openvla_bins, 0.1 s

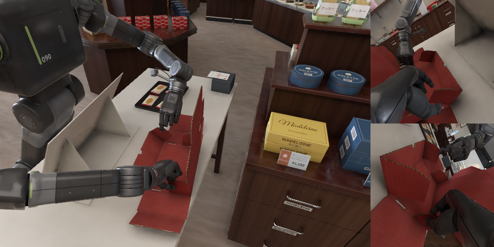R -39 199 747, 46 67 58, 20 -71 67, 0, tips 17 38 124, 18 51 126, 7 45 63, -10 43 56, -22 42 51. L -84 7 907, -18 81 57, 19 -54 82, 24, tips 15 -19 124, 15 -74 125, 6 -44 74, -10 -41 66, -21 -39 60. Base. Camera 1470, 1 -78 -62

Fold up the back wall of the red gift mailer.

128 128 128 128 128 128 0 128 128 128 128 128 128 128 128 128 128 128 128 128 128 128 128 132 131 128 128 128 65 128 128 128 128 128 128 128 128 128 128 128 128 128 128 128 128 128 128
